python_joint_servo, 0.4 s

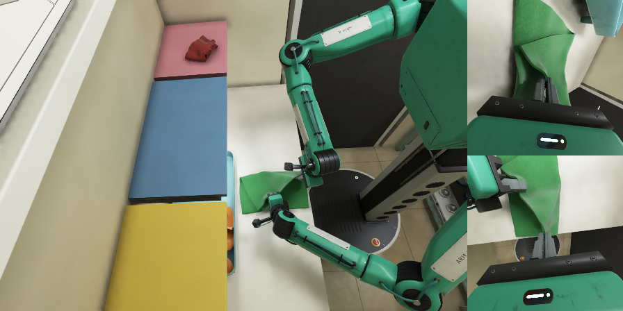R joints 72 0 -106 96 64 -92 92, 434 75 163, 14 -24 -96, 13 -96 26, 3. L joints 22 33 -45 85 82 -51 25, 548 112 51, 13 -73 -67, 12 -66 74, 4. Torso joints 826. Base. Camera 631 468 1027, 6 -50 -86, -100 2 -8
right.servo_j([1.251, 0.005, -1.846, 1.672, 1.120, -1.609, 1.609])
right.gripper.move(0.003)
left.servo_j([0.378, 0.569, -0.794, 1.477, 1.426, -0.898, 0.431])
left.gripper.move(0.004)
torso.move(0.826)
base.move(0.000, 0.000, 0.000)

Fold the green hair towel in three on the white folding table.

right.servo_j([1.251, 0.006, -1.846, 1.673, 1.120, -1.608, 1.609])
right.gripper.move(0.002)
left.servo_j([0.373, 0.572, -0.791, 1.473, 1.433, -0.898, 0.419])
left.gripper.move(0.000)
